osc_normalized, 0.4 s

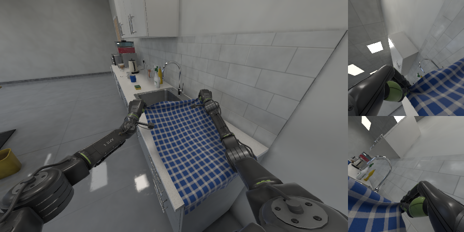R 714 -589 169, 73 -37 -58, 51 -26 82, 0, tips 19 43 124, 22 53 127, 6 44 124, -13 47 122, -27 49 109. L 732 -178 190, 75 -47 -47, -40 25 -88, 0, tips 12 -45 123, 22 -50 126, 4 -51 127, -12 -47 122, -28 -49 110. Head -28 33. Camera 104 -45 525, 74 -39 -55, -47 -88 0

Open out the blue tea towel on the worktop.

[0.011, 0.001, -0.002, 0.004, 0.001, 0.003, 1.00, 0.000, 0.000, 0.000, 0.000, 0.000, 0.000, 0.000, 0.000, 0.000, 0.000, 0.000, 0.000, 0.000, 0.000, 0.000, 0.008, 0.001, -0.001, 0.000, 0.000, 0.000, 1.00, 0.000, 0.000, 0.000, 0.000, 0.000, 0.000, 0.000, 0.000, 0.000, 0.000, 0.000, 0.000, 0.000, 0.000, 0.000, 0.000, 0.000]
